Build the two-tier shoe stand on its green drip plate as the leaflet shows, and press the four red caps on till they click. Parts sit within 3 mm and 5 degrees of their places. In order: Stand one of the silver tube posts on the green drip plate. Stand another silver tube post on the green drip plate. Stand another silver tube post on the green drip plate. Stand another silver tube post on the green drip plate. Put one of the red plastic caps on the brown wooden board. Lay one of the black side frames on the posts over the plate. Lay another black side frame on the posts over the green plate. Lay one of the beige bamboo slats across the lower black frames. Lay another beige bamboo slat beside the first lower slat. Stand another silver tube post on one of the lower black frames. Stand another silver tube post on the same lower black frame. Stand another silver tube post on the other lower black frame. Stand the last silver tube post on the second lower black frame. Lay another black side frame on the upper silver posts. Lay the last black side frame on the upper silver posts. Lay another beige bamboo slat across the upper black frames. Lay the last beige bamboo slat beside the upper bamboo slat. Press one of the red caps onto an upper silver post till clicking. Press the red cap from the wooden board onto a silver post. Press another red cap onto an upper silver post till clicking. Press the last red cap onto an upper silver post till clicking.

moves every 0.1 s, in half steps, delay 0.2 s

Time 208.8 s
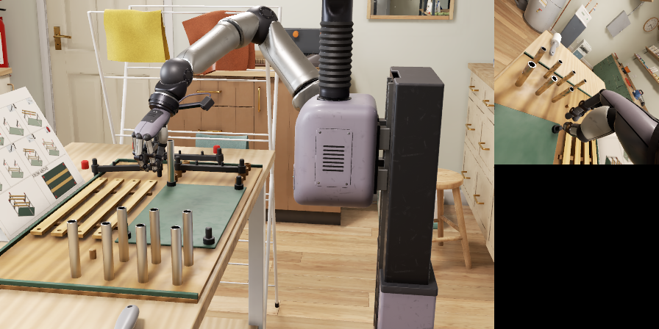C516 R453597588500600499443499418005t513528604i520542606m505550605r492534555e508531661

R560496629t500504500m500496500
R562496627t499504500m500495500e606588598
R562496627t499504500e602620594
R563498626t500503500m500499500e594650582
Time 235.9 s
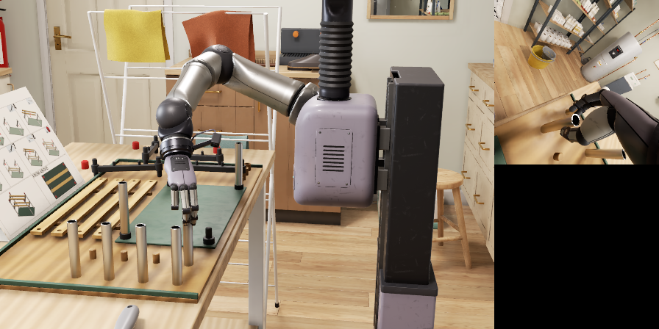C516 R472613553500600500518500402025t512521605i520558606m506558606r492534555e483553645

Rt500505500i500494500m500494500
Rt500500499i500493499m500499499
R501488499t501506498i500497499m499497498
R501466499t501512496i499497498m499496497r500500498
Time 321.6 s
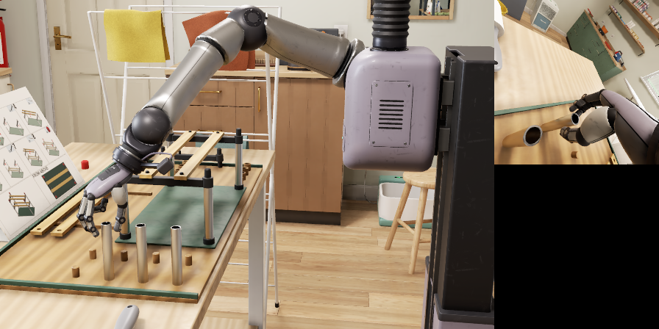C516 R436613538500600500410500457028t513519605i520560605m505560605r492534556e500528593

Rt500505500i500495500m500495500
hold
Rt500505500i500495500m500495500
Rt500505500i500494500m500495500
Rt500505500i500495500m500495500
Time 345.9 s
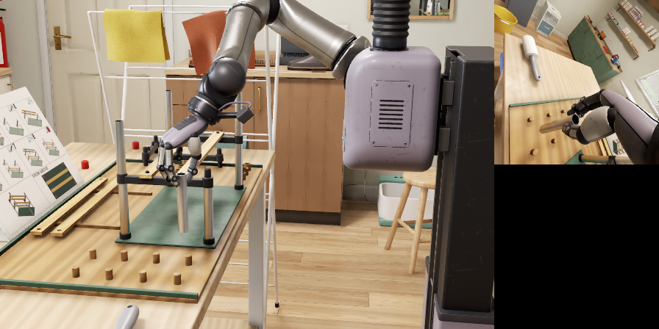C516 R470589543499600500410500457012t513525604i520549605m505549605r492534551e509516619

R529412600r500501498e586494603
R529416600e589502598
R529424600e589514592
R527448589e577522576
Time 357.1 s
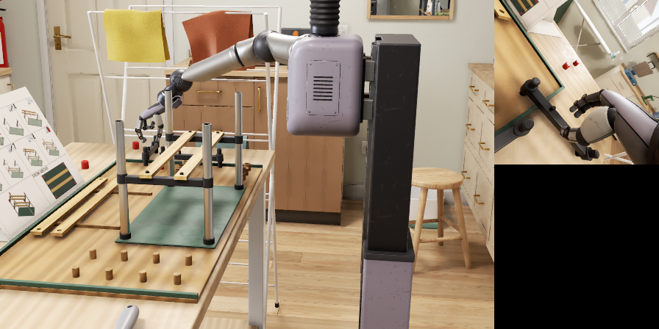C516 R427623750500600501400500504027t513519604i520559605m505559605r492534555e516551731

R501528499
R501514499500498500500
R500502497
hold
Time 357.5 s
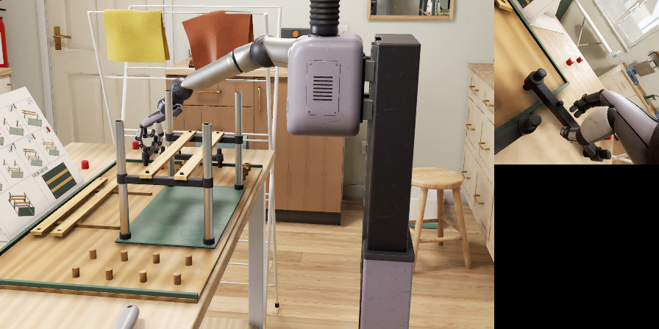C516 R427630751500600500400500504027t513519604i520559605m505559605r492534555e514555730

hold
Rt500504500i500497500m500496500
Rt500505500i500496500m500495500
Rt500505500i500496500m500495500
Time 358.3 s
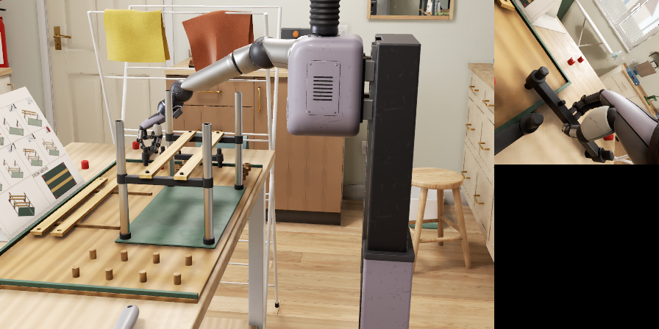C516 R427630751500600500400500504015t513525605i520553605m505552606r492534555e514555730

R503472497i500495500
R506448492500498500500t500506499i500499500m500497499
R515422472500486500500t501512497i499499499m500494499r500500498
R531412448500474500500t501515496i499498498m500493498
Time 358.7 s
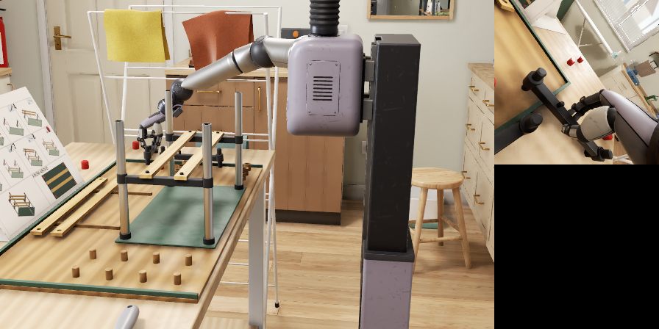C516 R427628751500600500400500504015t513524605i520550606m505552605r492534555e514555730

R543408426500462500500t501512496i499496498r500500497
R551412413501456501500i499494498m499493497e577484522
R554414405501452501500r500500498e576494518
R555414404501450501500i499495499r500500498e567504514
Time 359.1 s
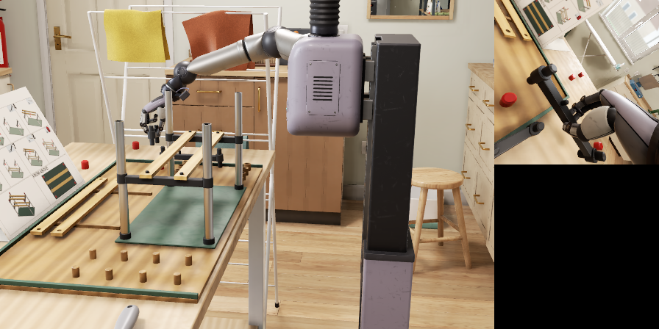C516 R432614743500600500401500489012t513527604i520552605m506551606r492534553e522548733

R555414404500450500500e558504510
R555414404500450500500r500500498e546504506
R555416404500450500500e538500503
R555416404501450501500t500511497r500501498
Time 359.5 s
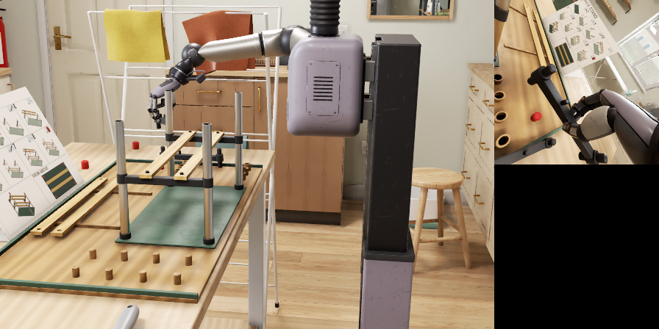C516 R441600727498600501408499462012t513527604i519551605m505551605r492534550e534548736

R555416404501450501500
R555414404500450500500
R555416404500450500500r500501499
R554416405500450500500
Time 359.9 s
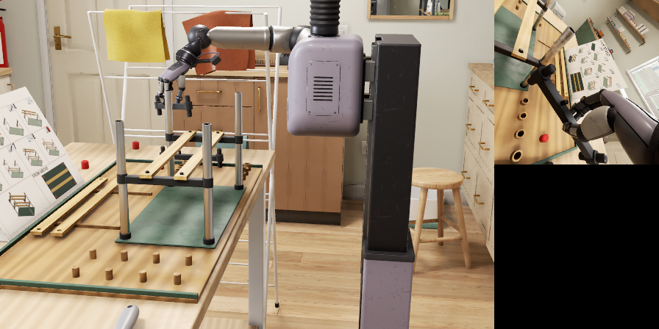C516 R450587711497600501422498437012t513527604i519551605m505550605r492535548e540548736

R554416405500450500500
R555416404500450500500
R554416402500448500500
R554422402500450500500
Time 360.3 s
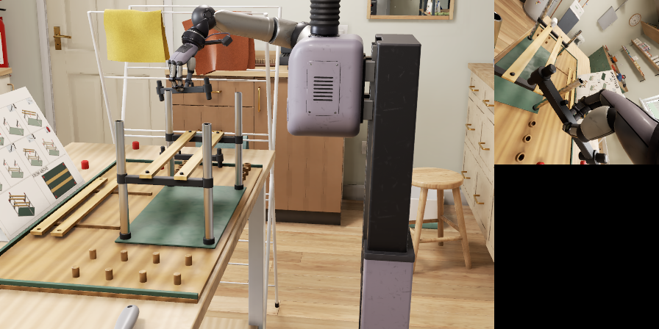C516 R459573696496600501443498418012t513527605i519551605m505550605r492536547e541546736

R553436403501450501500
R554458408500452500500
R543488426500460500500
R531510448499472501500
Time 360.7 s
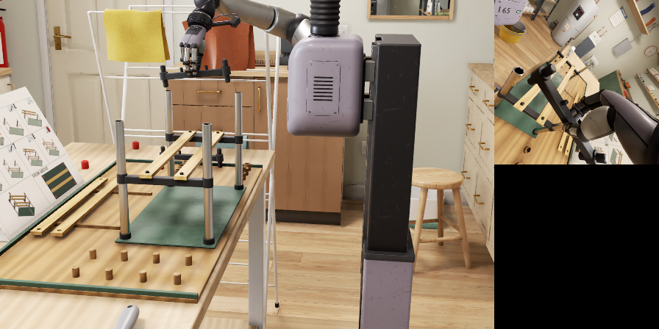C516 R468561680495600500469499405012t513527605i519551605m505550605r492536547e537540735

R516518470
hold
R502504493499498499500t499511497m500493497r499501499
hold
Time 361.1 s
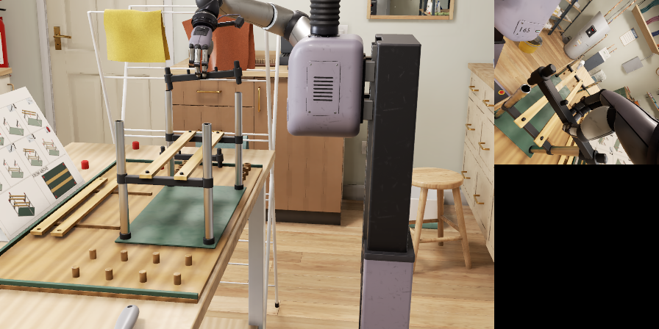C516 R473562671495600499484498401012t513527605i519551605m505550605r492536547e535538734

hold
hold
hold
hold
hold
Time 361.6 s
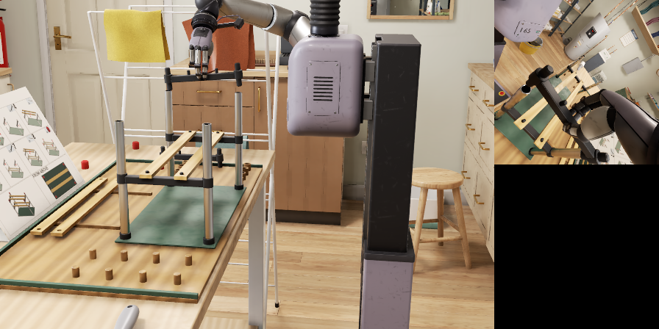C516 R473562671495600499485498401012t513526605i519551605m505550605r491537547e535538734

R499500499
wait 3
R500496497501500504500
R502492496500498508500
R503494497499496514500
R503500497498494515500
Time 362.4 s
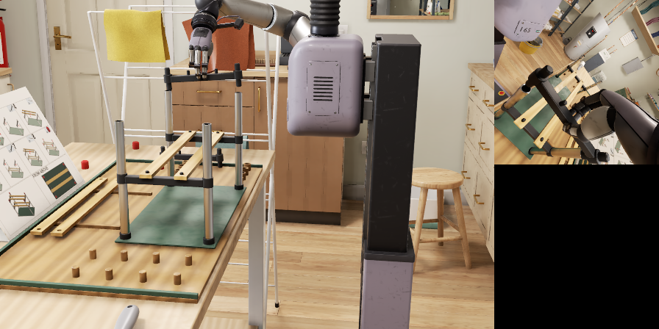C516 R473562671494600499485498401012t512526605i519551605m505550605r491537547e535538734

R503502497498496513500
hold
hold
hold
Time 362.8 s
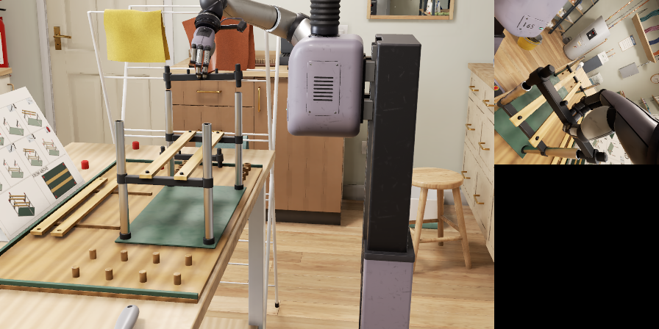C516 R473562671486599497488496401012t512526605i519551605m505550605r491537547e537540735

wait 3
R500504497500500503500i500496499m500492496
R502510496503500506500
R502516496
R500518497
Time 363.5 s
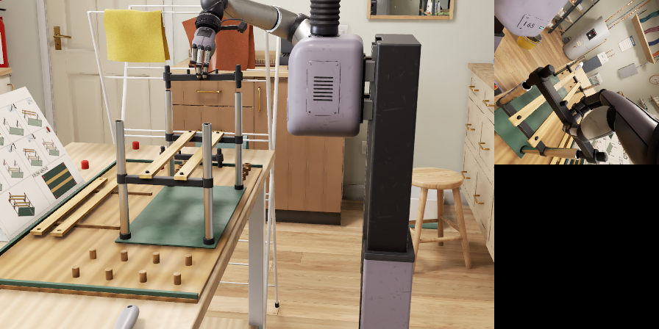C516 R473562671485599497488495401012t512526605i520551605m505550605r491537547e537540735

R500522497
R500522497
R500524497
R500522497
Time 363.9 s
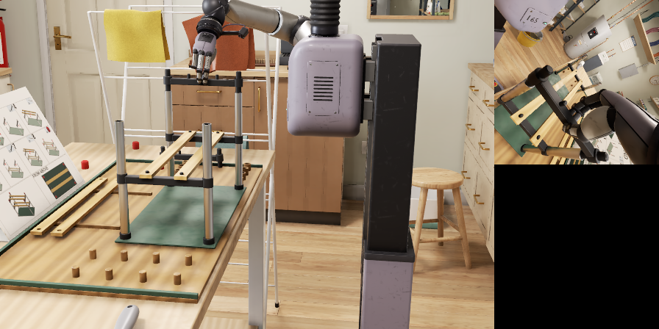C516 R473566671483599498488496401012t512526605i520551605m506550605r491537547e538541735

hold
hold
hold
hold
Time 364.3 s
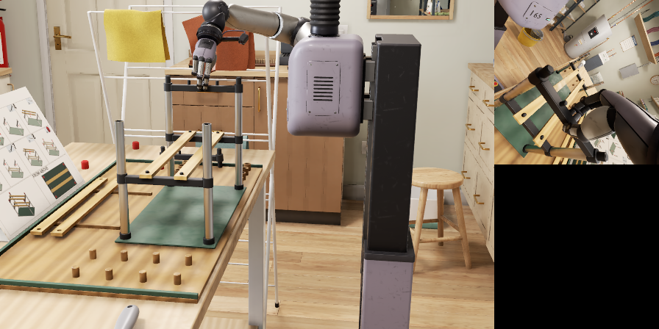C516 R473569671483599498488496401012t512526605i520551605m506550605r491537547e539543736

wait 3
Rt500506498i500498499m500496498
Rt499500500i500499500m500499500
R499498499t500499500i500502500m500502500
R499494499t500498500i500503500m500503500
R500474500t500497500i500504500m500504500
R498454507499502501500t500494500i500507500m500507500r500499502
R495446537501504504500t500496500r500499504
R490454569503508506500r500499504
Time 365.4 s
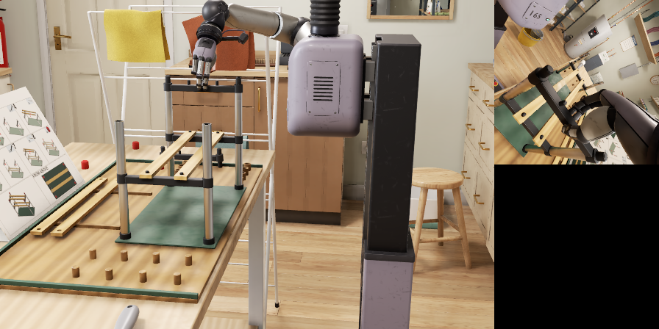C516 R473568671483599498488496401018t512523605i520554605m506553605r491537547e539542736

R487494590504510507500i500501500r500499505
R486536597505510509500r501499504
R486576591505510509500r501499504
R488594584505510506500
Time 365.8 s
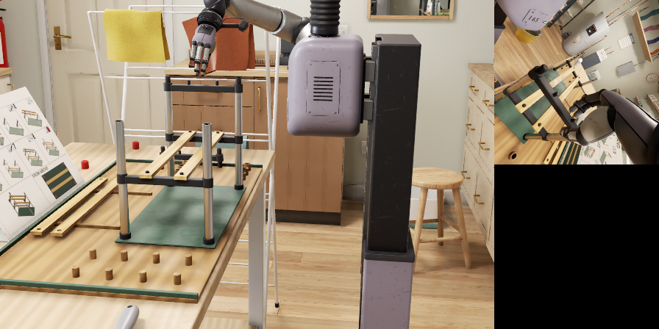C516 R471561680480598500484496401027t512519605i520559605m506559605r491535551e542543736

R488600579505508506500
R489602577505508506500
R488604579504508507500
R488604579504508507500
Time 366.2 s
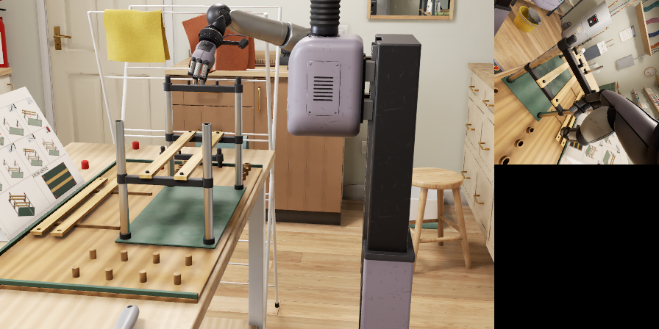C516 R469575695476597503479498402027t512519605i520559605m506559605r492534555e550552736

R489604577504508507500
R489604577505508506500
R489604577505508506500
R488602579505508506500
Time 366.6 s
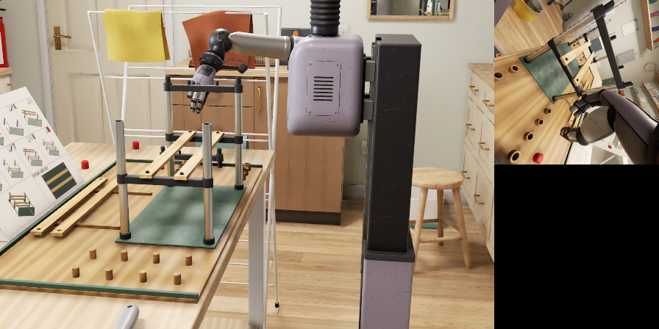C516 R467592709473596506475499403027t512519605i520559605m506559605r492534555e555557735

R488600576504508507500
R490596569504508507500
R492582551
R497564530503504503500
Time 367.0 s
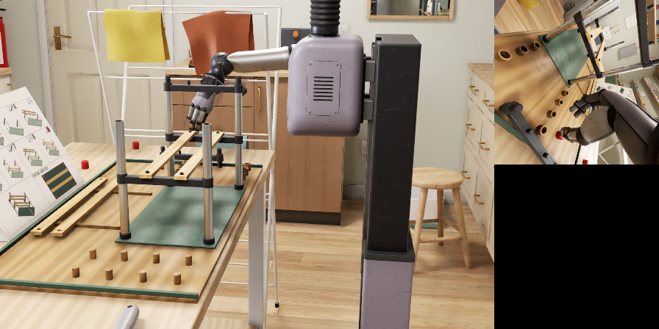C516 R465610723470595509471500404027t512519605i520559605m506559605r492534555e555558735

R499538511
hold
hold
hold
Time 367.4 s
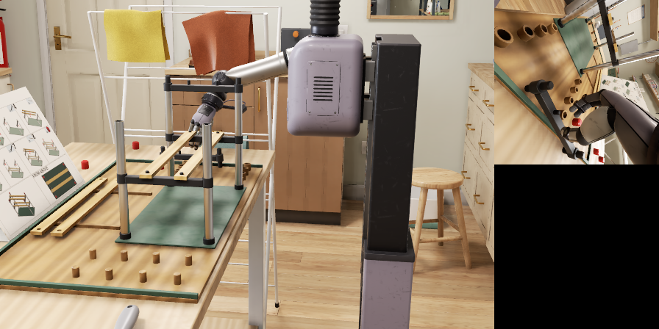C516 R464622730468594511468500405027t512519605i520559605m506559605r492534555e552557736

R499498499
hold
hold
hold
R499514496
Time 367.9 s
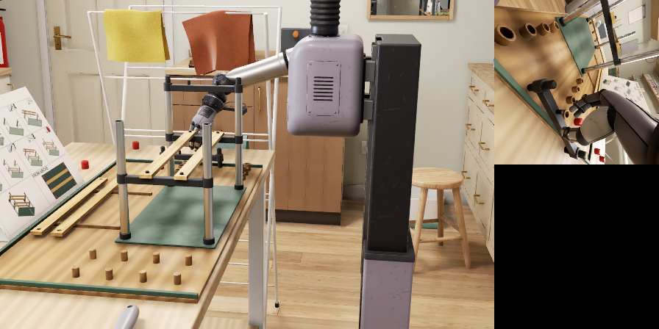C516 R464623730468594511468500405027t512519605i520559605m506559605r492534555e551557736

R499530493
R499542493
R499542496
R500528497
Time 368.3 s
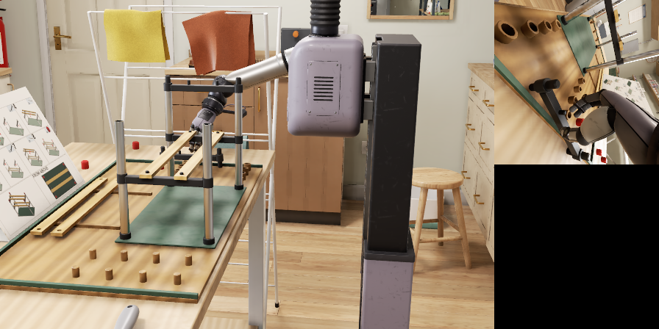C516 R464626729468594511468500405027t512519605i520559605m506559605r492534555e550556736

R501514499
hold
hold
hold
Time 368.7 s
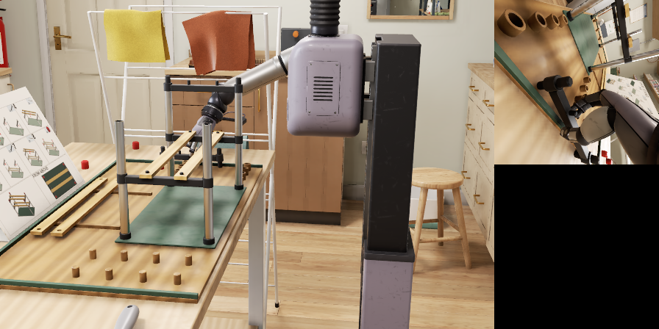C516 R464631729468594511468500405027t512519605i520559605m506559605r492534555e548555736

hold
Rt500507500i500495500m500495500
hold
Rt500506500i500495500m500495500
Rt500506500i500495500m500495500
Rt500506500i500495500m500495500
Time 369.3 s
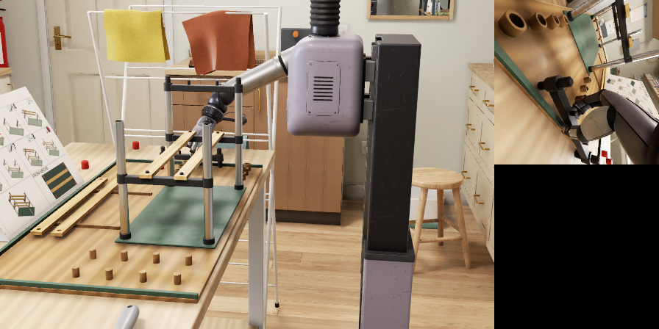C516 R464631729468594511468500405017t512525605i520555605m506555605r492534555e548555736

Rt500501500i500494500m500499500
R499486499t501506498i499498499m499498499
R497464497t501511496i499497498m499496498r500500498
R498436491t501514495i499496498m499495498
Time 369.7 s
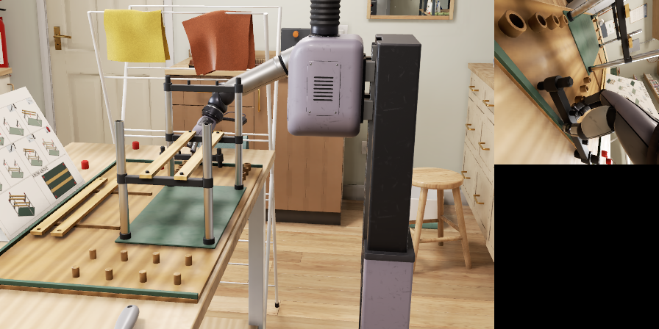C516 R464630729468594511468500405013t512526606i520551606m506552606r492534555e548555736

R498414483r500500497
R499400466t501511496i499494498
R497392446t501511497m500494497r500500498
R493388430501498501500r500500498
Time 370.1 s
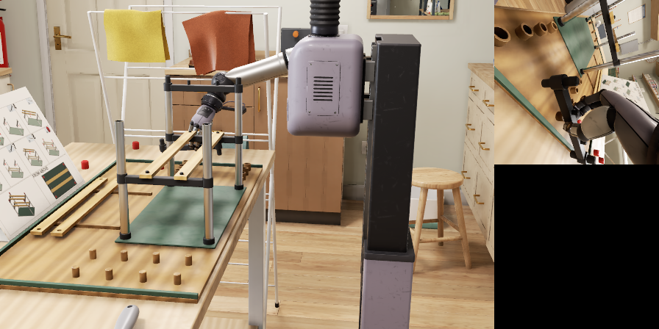C516 R463620728467594511468500405012t513528604i520552605m505552606r492534553e552557736

R492388420
R491388416501496501500m500495498r500500498
R493388415
R491386413499496501500r500500498
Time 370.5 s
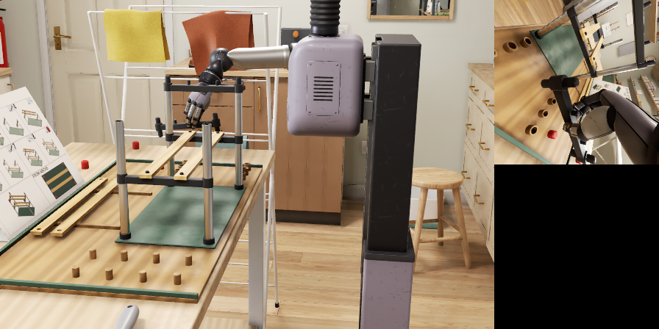C516 R462599715467594512469501405012t513528605i520552605m505552605r492534550e555557735

R493386412
R493388412
R493388412500496500500t500512496r499501499
R491388413
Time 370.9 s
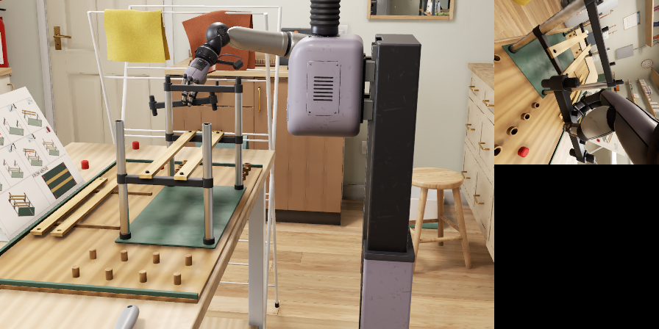C516 R461583703466593511470500405012t513528605i520552605m505552605r492534548e552554736

R491386413
R492396408499496501500
R491412395r500501499e438438486
R491440381500496503500
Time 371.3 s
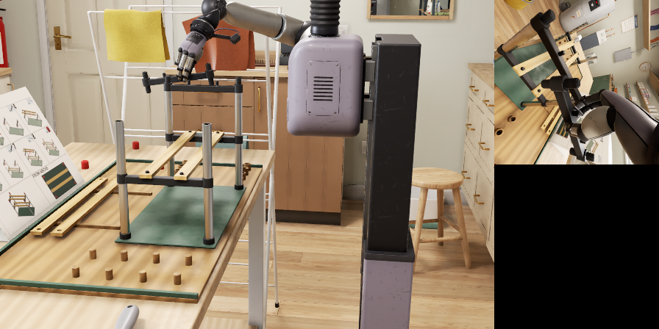C516 R459562686466593511472501404011t512528605i520552605m505552605r491535548e541542736

R489470369500496503500
R488492362500494503500
R488502359499494501500
R493506358499494501500
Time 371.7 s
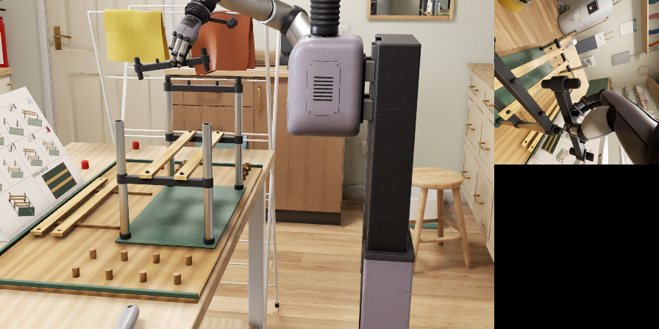C516 R458554669465593510474501404011t512528605i520552605m505552605r491536547e533534733

R497506357499494501500
R502508357e424438431
R508508357500496503500e427440423
R512510359500496503500
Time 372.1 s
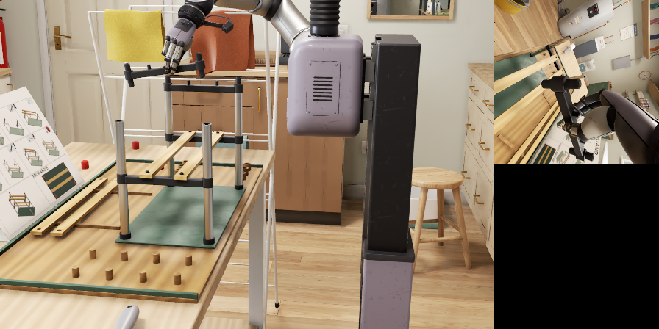C516 R456555645464593509477500403011t512528605i520552605m505552605r491536547e520523725

R514510358500494503500
R515510359499494501500
R515510359499494501500e447448386
R515508359e453456380
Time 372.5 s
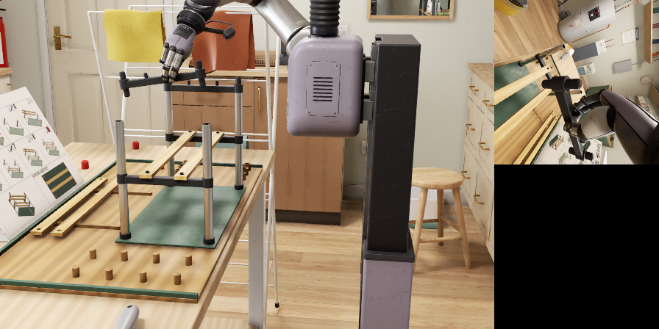C516 R458557621463593508479501402011t512528605i520552605m505552605r491536547e508512711

R515508359500496503500e459466375
R514508360500496503500t502511497i499495499
R513508363500494503500
R511514384
